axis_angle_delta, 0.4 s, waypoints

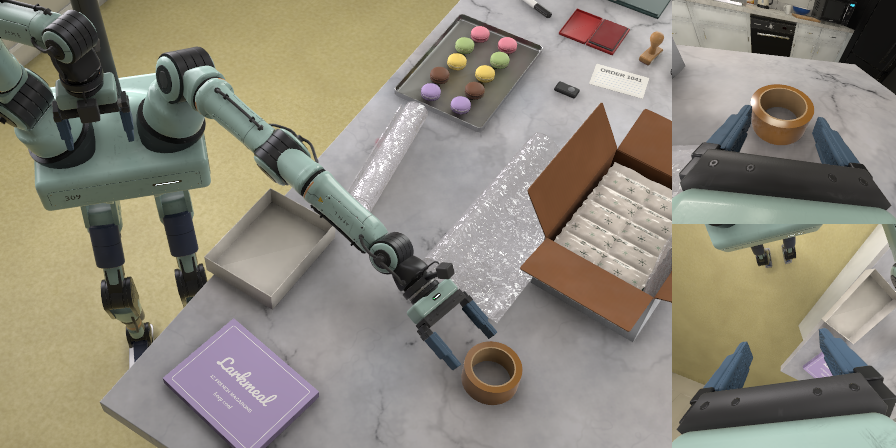R 297 12 1235, 0 0 -100, 0 100 0, 94. L 691 604 965, 81 48 -33, 51 -86 0, 86. Camera 1448 194 2392, -60 13 -79, 20 98 0

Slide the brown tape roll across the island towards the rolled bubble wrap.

right position: 0.0 0.0 0.0
left position: 0.5 -1.3 1.9; rotation: 0.60 0.24 -0.76 7.2; gripper: 9.1
